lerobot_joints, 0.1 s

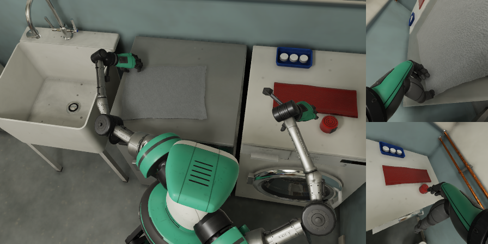R joints 130 20 -83 88 -101 93 -112, 561 16 224, 0 0 -100, 100 0 0, 96, tips 15 -12 123, 21 106 124, 4 106 125, -13 107 122, -28 104 102. L joints -41 59 88 63 101 -88 -92, 234 766 18, 19 25 -95, -87 49 -4, 38, tips 14 -20 124, 21 -73 126, 4 -73 125, -12 -74 122, -27 -76 109. Torso joints 142. Camera -34 -316 1366, 20 44 -87, 82 -56 -10
{"right_j1.pos": 130.2, "right_j2.pos": 19.6, "right_j3.pos": -82.8, "right_j4.pos": 88.2, "right_j5.pos": -101.5, "right_j6.pos": 92.8, "right_j7.pos": -112.3, "right_grip.pos": 100, "right_thumb_x.pos": 14.9, "right_thumb_y.pos": -12.0, "right_thumb_z.pos": 123.1, "right_index_x.pos": 21.1, "right_index_y.pos": 105.6, "right_index_z.pos": 124.2, "right_middle_x.pos": 3.9, "right_middle_y.pos": 106.3, "right_middle_z.pos": 125.3, "right_ring_x.pos": -12.6, "right_ring_y.pos": 106.7, "right_ring_z.pos": 121.6, "right_little_x.pos": -28.2, "right_little_y.pos": 104.3, "right_little_z.pos": 102.2, "left_j1.pos": -40.6, "left_j2.pos": 59.4, "left_j3.pos": 88.0, "left_j4.pos": 63.0, "left_j5.pos": 100.8, "left_j6.pos": -88.4, "left_j7.pos": -91.7, "left_grip.pos": 40, "left_thumb_x.pos": 14.4, "left_thumb_y.pos": -20.2, "left_thumb_z.pos": 124.2, "left_index_x.pos": 20.8, "left_index_y.pos": -73.4, "left_index_z.pos": 125.6, "left_middle_x.pos": 4.1, "left_middle_y.pos": -73.4, "left_middle_z.pos": 124.8, "left_ring_x.pos": -12.4, "left_ring_y.pos": -74.1, "left_ring_z.pos": 121.7, "left_little_x.pos": -27.2, "left_little_y.pos": -76.0, "left_little_z.pos": 109.1, "t1.pos": 141.9}

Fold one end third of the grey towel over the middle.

{"right_j1.pos": 130.2, "right_j2.pos": 19.5, "right_j3.pos": -82.8, "right_j4.pos": 88.1, "right_j5.pos": -101.5, "right_j6.pos": 92.8, "right_j7.pos": -112.3, "right_grip.pos": 100, "right_thumb_x.pos": 14.9, "right_thumb_y.pos": -12.0, "right_thumb_z.pos": 123.1, "right_index_x.pos": 21.1, "right_index_y.pos": 105.6, "right_index_z.pos": 124.3, "right_middle_x.pos": 3.9, "right_middle_y.pos": 106.3, "right_middle_z.pos": 125.3, "right_ring_x.pos": -12.6, "right_ring_y.pos": 106.7, "right_ring_z.pos": 121.6, "right_little_x.pos": -28.2, "right_little_y.pos": 104.3, "right_little_z.pos": 102.2, "left_j1.pos": -40.3, "left_j2.pos": 59.4, "left_j3.pos": 87.3, "left_j4.pos": 63.0, "left_j5.pos": 100.9, "left_j6.pos": -88.0, "left_j7.pos": -91.7, "left_grip.pos": 33, "left_thumb_x.pos": 15.4, "left_thumb_y.pos": -24.2, "left_thumb_z.pos": 124.2, "left_index_x.pos": 20.8, "left_index_y.pos": -68.9, "left_index_z.pos": 125.1, "left_middle_x.pos": 4.1, "left_middle_y.pos": -70.4, "left_middle_z.pos": 124.8, "left_ring_x.pos": -12.4, "left_ring_y.pos": -70.1, "left_ring_z.pos": 121.7, "left_little_x.pos": -27.2, "left_little_y.pos": -72.0, "left_little_z.pos": 109.0, "t1.pos": 141.9}
